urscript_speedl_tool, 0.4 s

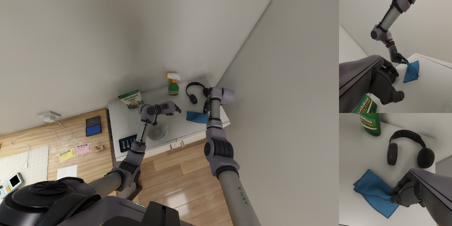R 254 763 298, -17 82 -55, -5 55 84, 0, tips 13 40 125, 21 51 126, 5 45 63, -12 43 56, -28 40 51. L 43 727 286, 45 88 13, -85 47 -25, 25, tips 15 -19 125, 23 -74 126, 5 -44 74, -11 -40 66, -27 -37 60. Base. Camera 870, 0 93 36, 100 0 0

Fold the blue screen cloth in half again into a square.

speedl(in_tool([0.002, -0.006, -0.025, -0.27, 0.30, 0.46]), a=5) # right
rq_move(254) # right
set_thumb([0.000, 0.000, 0.000]) # right
set_index([0.000, 0.000, 0.000]) # right
set_middle([0.000, 0.000, 0.000]) # right
set_ring([0.000, 0.000, 0.000]) # right
set_little([0.000, 0.000, 0.000]) # right
speedl(in_tool([0.000, 0.000, 0.000, 0.00, 0.00, 0.00]), a=5) # left
rq_move(189) # left
set_thumb([0.000, 0.000, 0.000]) # left
set_index([0.000, 0.000, 0.000]) # left
set_middle([0.000, 0.000, 0.000]) # left
set_ring([0.000, 0.000, 0.000]) # left
set_little([0.000, 0.000, 0.000]) # left
set_base([0.000, 0.000, 0.000])
